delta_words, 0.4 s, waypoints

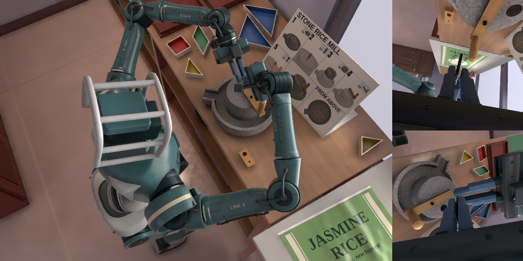R 124 937 612, -31 77 56, -35 -64 68, 4. L 112 958 637, 36 65 -67, 88 0 47, 11. Base. Camera 2027, -4 91 42, 100 4 0

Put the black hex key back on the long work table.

R right 0 tipaway 0 close 4 L away 2 tipaway 0 close 11 B500500500
